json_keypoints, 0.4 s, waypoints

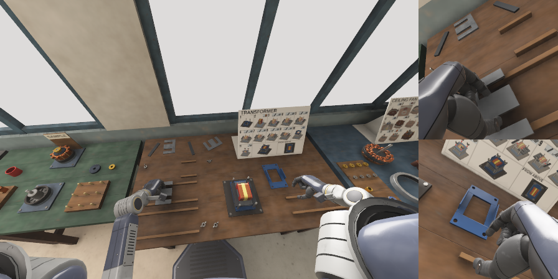R 309 -444 889, 1 18 -98, 100 -2 0, 24, tips 15 20 124, 15 74 125, 6 43 74, -10 41 66, -21 39 59. L 390 196 831, 1 -19 -98, -100 0 -1, 19, tips 15 -24 124, 15 -71 125, 7 -44 64, -10 -41 58, -21 -41 53. Base. Camera 109 -9 1543, 65 -7 -76, -10 -99 0
{"right": {"points": [308.5, -465.9, 1006.7, 287.4, -443.6, 888.7, 331.1, -444.7, 888.8], "thumb": [15.2, 19.8, 124.4], "index": [14.6, 73.6, 125.2], "middle": [6.5, 43.4, 74.0], "ring": [-9.9, 40.6, 65.9], "little": [-21.3, 39.0, 59.2]}, "left": {"points": [388.2, 218.2, 948.4, 370.3, 195.6, 830.3, 409.0, 195.5, 830.8], "thumb": [14.9, -23.9, 124.2], "index": [14.6, -71.4, 125.2], "middle": [6.5, -43.6, 64.5], "ring": [-9.5, -41.1, 57.6], "little": [-21.2, -40.7, 52.5]}, "base": [0.0, 0.0, 0.000]}

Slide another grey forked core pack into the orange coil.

{"right": {"points": [308.4, -465.8, 1006.7, 287.3, -443.6, 888.6, 331.1, -444.7, 888.7], "thumb": [14.6, 19.8, 124.4], "index": [14.4, 73.2, 125.2], "middle": [6.4, 43.5, 74.1], "ring": [-10.0, 40.9, 65.9], "little": [-21.1, 38.9, 58.8]}, "left": {"points": [386.0, 197.3, 964.2, 375.6, 174.6, 846.2, 399.3, 174.5, 846.5], "thumb": [16.1, -39.7, 120.4], "index": [16.8, -55.6, 121.4], "middle": [6.5, -44.6, 62.9], "ring": [-10.4, -42.8, 55.6], "little": [-21.0, -41.1, 51.7]}}
